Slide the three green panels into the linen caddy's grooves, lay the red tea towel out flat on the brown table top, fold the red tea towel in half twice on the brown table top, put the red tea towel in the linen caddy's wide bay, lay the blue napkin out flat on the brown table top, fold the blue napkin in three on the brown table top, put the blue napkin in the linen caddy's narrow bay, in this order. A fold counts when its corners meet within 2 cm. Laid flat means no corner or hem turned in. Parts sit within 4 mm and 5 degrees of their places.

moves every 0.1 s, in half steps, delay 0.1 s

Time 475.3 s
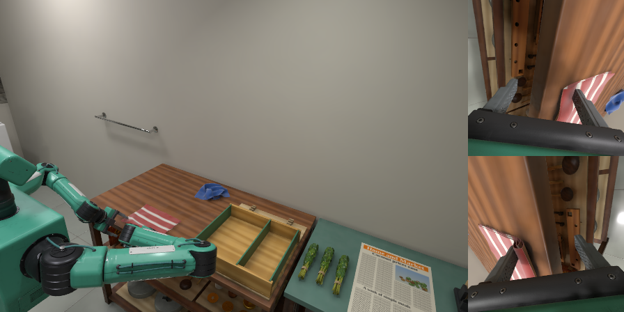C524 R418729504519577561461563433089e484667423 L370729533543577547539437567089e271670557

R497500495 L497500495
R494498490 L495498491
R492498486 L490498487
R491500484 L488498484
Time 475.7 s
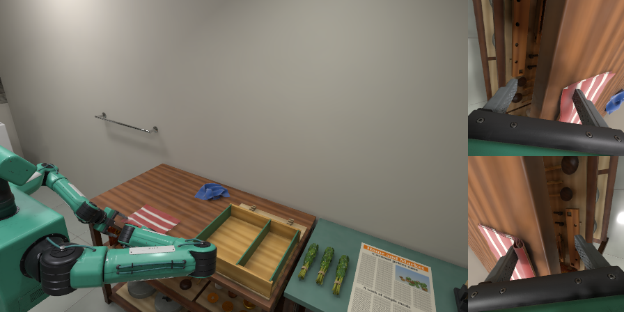C524 R417729503519577561461563433089e484668423 L370729532543577547539437567089e271671557

R490500483 L489500481
R487498482 L489498481
R487498482 L489498481
R490500483 L487498482
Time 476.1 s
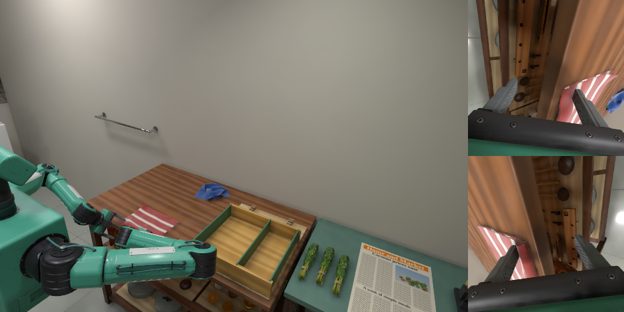C524 R415729499519577561461563433089e484669422 L367729528543577547539437567089e271672557

R490500483e499498503 L487500482
R490500483 L489500481
R488498484 L489500481
R488498484 L490498483
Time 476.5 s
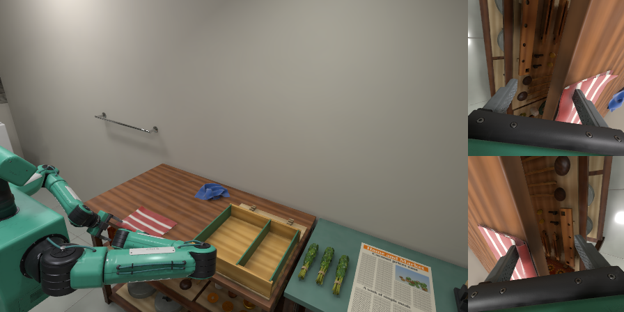C524 R413729496519577561461563433089e484669422 L365729524543577547539437567089e271673557

R491500484 L491498484
R494500490 L494498490
R496498493 L496500493
Le501492502
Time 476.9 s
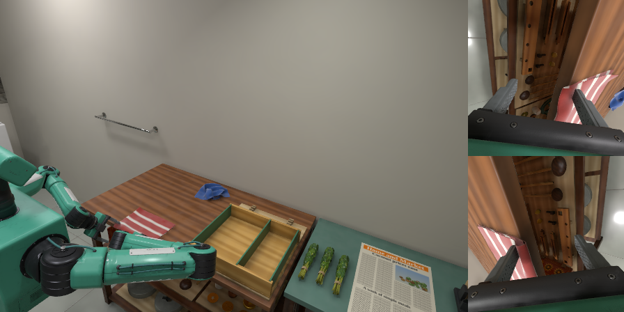C524 R411729494519577561461563433089e484670422 L364729522543577547539437567089e272674557

hold
hold
R499500498
hold
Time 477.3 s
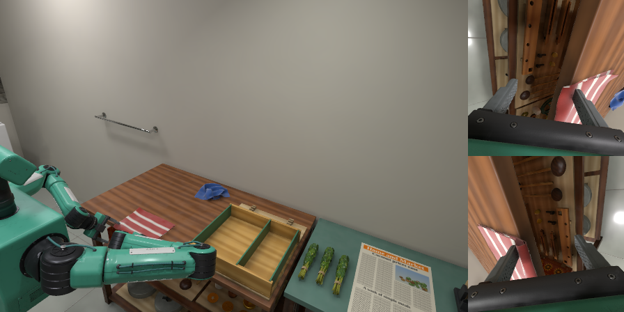C524 R411729493519577561461563433089e484670422 L364729521543577547539437567089e272673557

R501494502 L501494502
R503488505500500500491 L502490503500500500491
R504486507 L503488505
R504488507500500500483 L503488505500500500484
R503490505 L503488505
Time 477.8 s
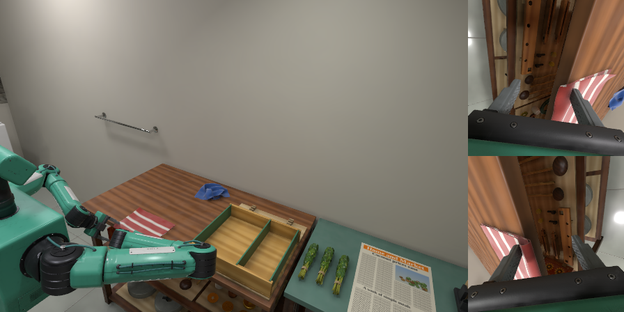C524 R412727494519577561461563433080e484669422 L364728522543577547539437567080e272672557

R503490505500500500490 L503490505500500500491
R504492507 L503492505
R502492508500500500491 L504492507500500500491
R501492506 L504492507
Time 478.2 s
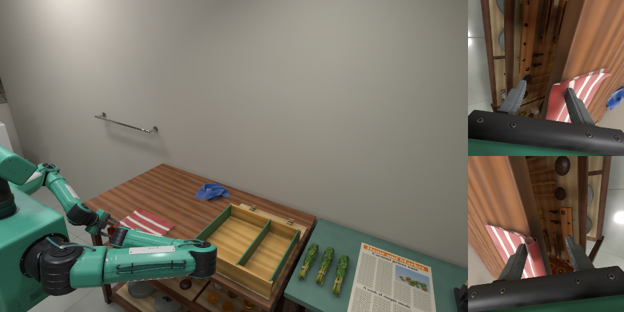C524 R413726496519577561461563433062e484667422 L365726524543577547539437567062e272671557

R501492506500500500491 L503492505500500500491
R503492505 L503492505
R503492505500500500491 L503492505500500500491
R503492505 L503492505
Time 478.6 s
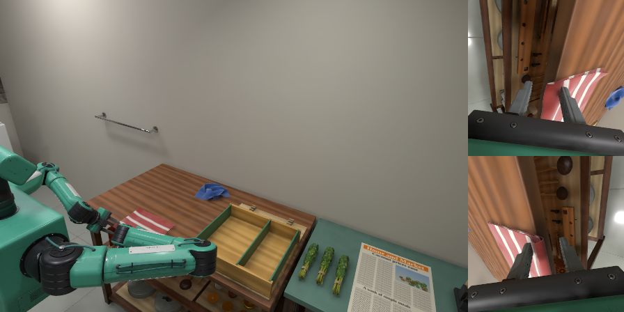C524 R414724498519577561461563433044e484666422 L366725525543577547539437567044e271670557

R503492505500500500491 L501492506500500500491
R503492505 L502492508
R503492505500500500491 L504490507502500499491
R503490505 L505490504
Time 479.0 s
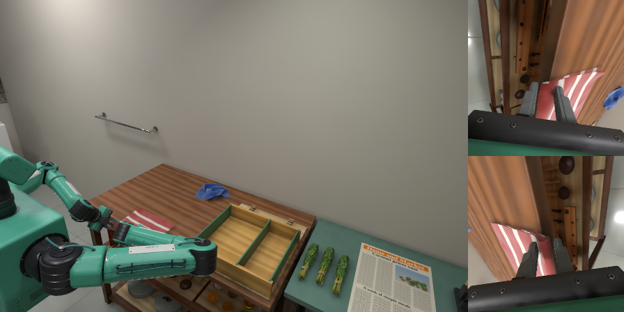C524 R414723499519577561461563433026e484665422 L367723527543577547539437567026e271668557

R503492505 L503492505500500500497
R502494503
hold
hold
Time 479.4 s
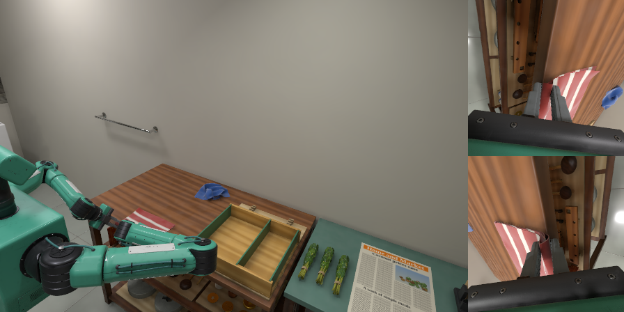C524 R415722500519577561461563433017e485664422 L368722528543577547539437567016e271667558

R499500498500500500492 L499500498500500500492
R499500498500500500492 L499500498500500500492
R499500498500500500495 L499500498500500500493
L499500498500500500493
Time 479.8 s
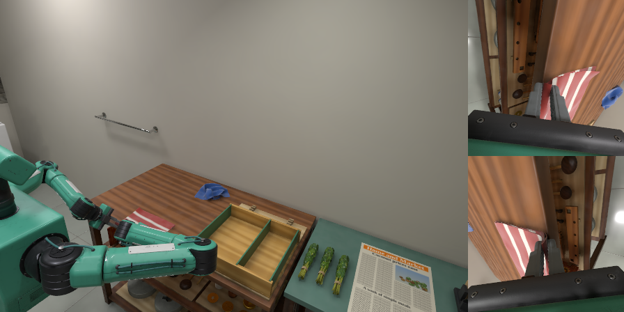C524 R415722500519577561461563433008e485664422 L368722528543577547539437567014e271667558

R499500498 L499500498500500500493
hold
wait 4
R499498498 L499498498498502501500
R500494500497500502500 L500494500497502502500
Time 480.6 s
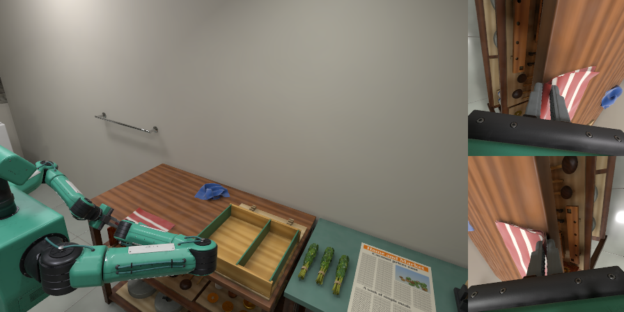C524 R415721500519577561461563433005e485664422 L368722528543577547539437567013e271667558

R502488503495500503500 L502488503493500504500
R503482505491500505500 L503480505491500505500
R504474507490500506500 L505470509490500506500
R506466510488500507500 L505464513488500507494
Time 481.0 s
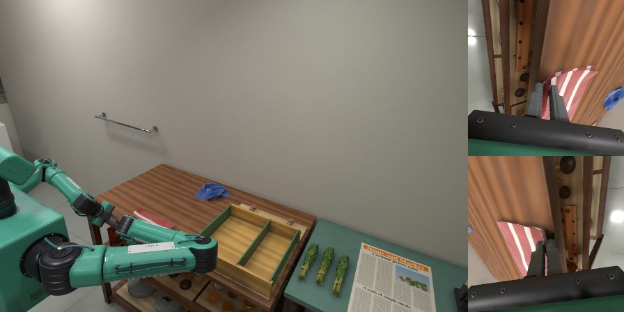C524 R416718501517580558459559430004e485662422 L368719529541580543541441570012e270665558

R507460512486500508500e500458504 L507460512486500508494
R507456512484500509500 L507456512484500509495
R507456512483500510500 L508454514485500511500e504460502
R508456514483500510500 L509456516485500511500
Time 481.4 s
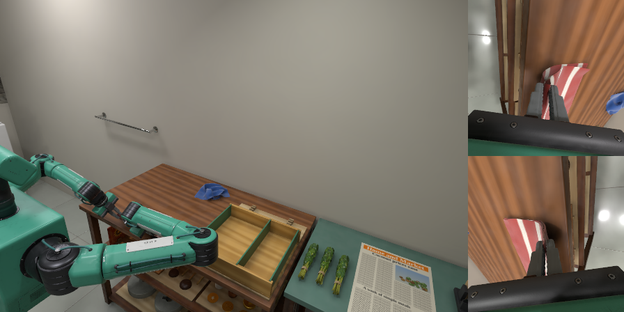C524 R418710504512587549456548424004e485654422 L370710532536587534544452576011e269658558

R511456515483500510500 L509456516484500509500
R511456515484500509500 L509456516483500510500
R510460517484500509500 L510460517484500509500
R512462521484500509500 L512462521484500509500
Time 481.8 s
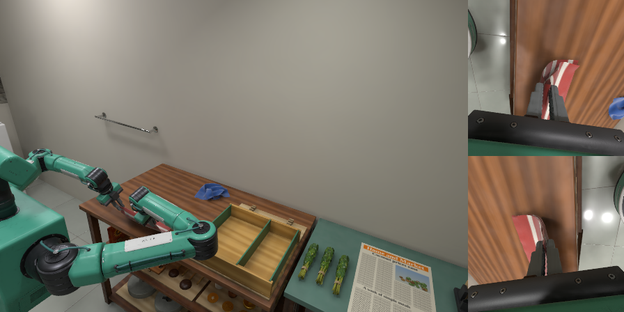C524 R420701508505593538453535419004e484648423 L372701536530593523547465581011e270651558

R514462524484500509500 L514462524484500509500
R515464526484500509500 L515462526484500509500
R515466526484500509500e490480524 L515464526487500510500
R516464528486500508500 L515466526487500510500
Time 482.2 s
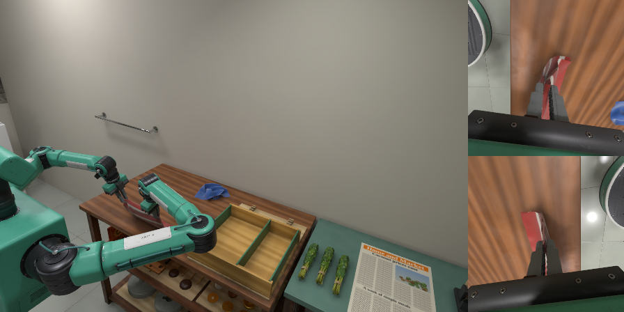C524 R423694513499597526451522416004e483644427 L375693541524596512549478584011e272648558

R515464526486500508500 L515466526486500508500
R515466526484500509500 L515466526484500509500
R516468523486500508500 L515468526486500508500
R515470522488500507500 L513470523488500507500
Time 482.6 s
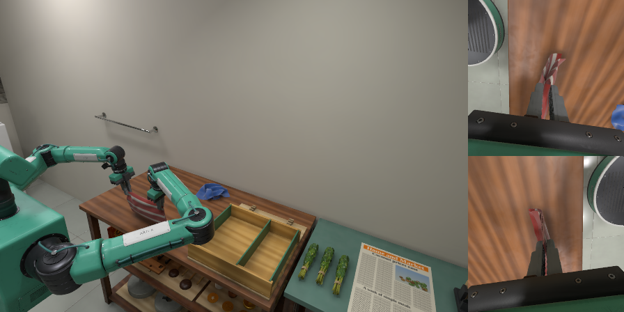C524 R426687519492599515450509414004e481640432 L379686547517599501550491586011e277645559

R510474517490500506500 L510474517490500506500
R507480512490500503500 L506480515494500506500
R505486509494500501500 L503486510496500505500
R503492505497500502500 L502490503
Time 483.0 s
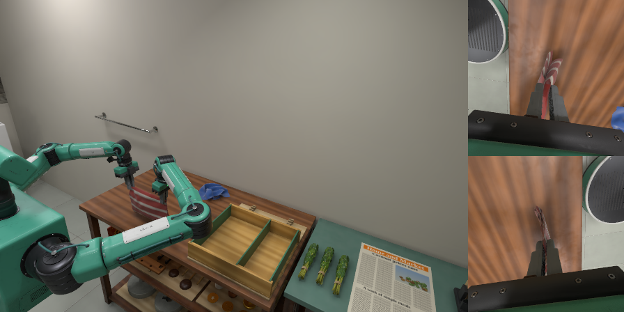C524 R429682523488599508450501413004e478639437 L381682551513599494551499586011e282643558

hold
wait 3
R499498498
R499496498
R499490498e498490504 L497490499e502488499
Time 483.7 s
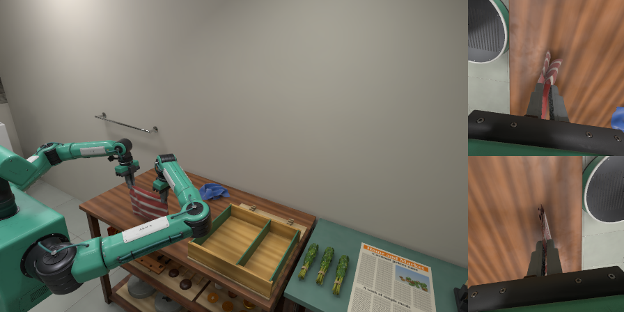C524 R429682524488599507450500413004e478638437 L382681552512599493551500586011e283643558

R499478498e498478504 L497476499e502476499
R498462497e498468504 L499462498e504468500
R498452497e498464505 L499454498e504464500
R499448498e498460505 L499450498e504458500
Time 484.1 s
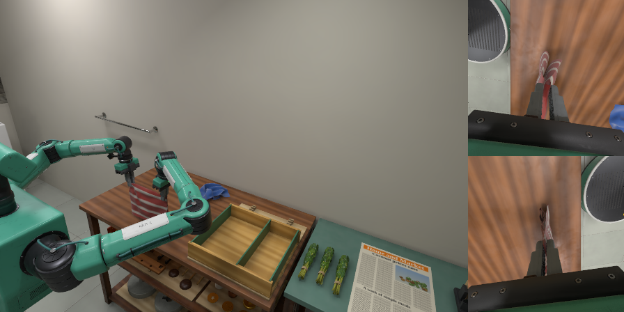C524 R429677524488599507450500413004e478634437 L382677552512599493551500586011e283638558

R499454498e498458505 L499454498e503458501
R499456498e498458504 L499456498e503458501
R499458498e498460504 L497456499e503460501
R499458498e498462504 L497456499e503462501
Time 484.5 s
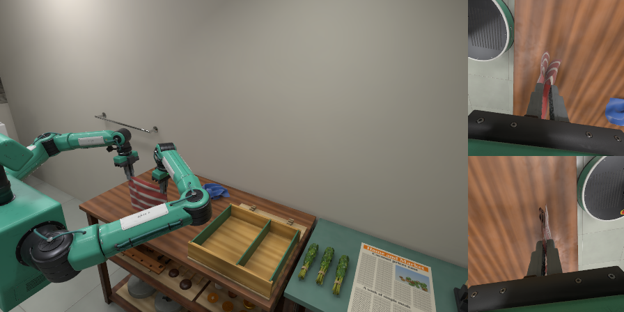C524 R429667524488599507450500413004e478625438 L382667552512599493551500586011e283629558

R498458497e498464505 L499458498e503464501
R498458497e498462505 L499460498e503462501
R499456498e498458504 L498456497e503458501
R499458498e498460504 L496458498e503462501
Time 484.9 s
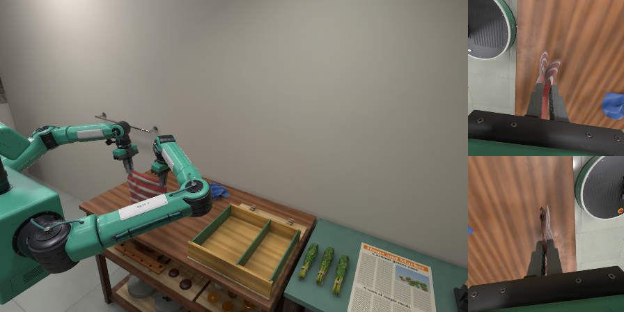C524 R429658524488599507450500413004e478616437 L382658552512599493551499586011e283620558

R499466498e500466504 L497464499e503466501
R499478498e500474504 L499478498e503474501
hold
hold
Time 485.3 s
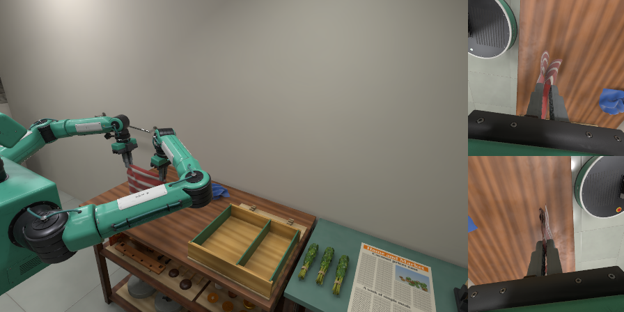C524 R429652524488599507450500413004e478608437 L382651552512599493551499586011e283612558

hold
hold
hold
R498496497
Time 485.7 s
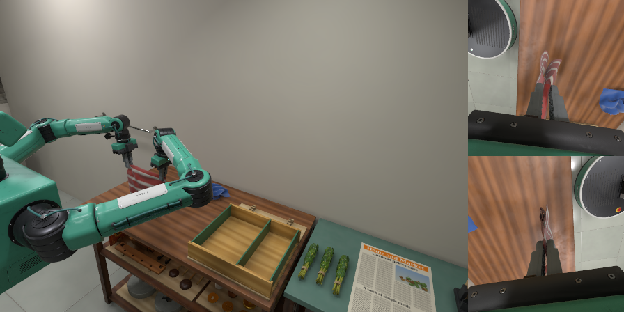C524 R429652524488599507450500413004e478608437 L382652552512599493551500586011e283612558

hold
hold
hold
hold
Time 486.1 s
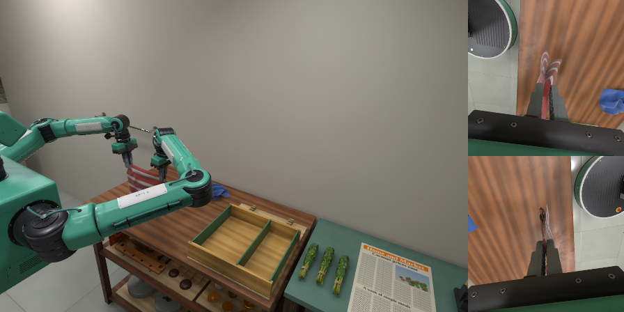C524 R429652524488599507450500413004e478608437 L382651552512599493551500586011e283612558

hold
B500499500
B502494500
B505486500
B509478500
